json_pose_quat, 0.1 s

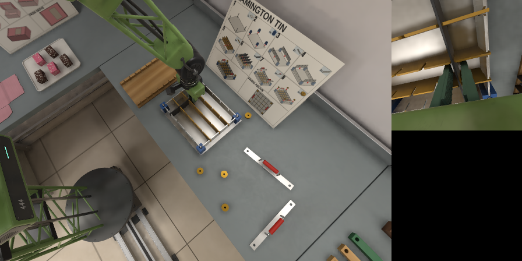R 861 -24 880, 0 0 -100, -10 99 0, 17. Base. Camera 707 -361 1556, 12 30 -95, 83 -56 -7
{"arm": {"position": [0.861, -0.024, 0.880], "rotation": [0.001, -0.052, 0.999, -0.001], "gripper": 0.017}, "base": [0.000, 0.000, 0.000]}

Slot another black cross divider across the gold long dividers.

{"arm": {"position": [0.861, -0.024, 0.890]}}
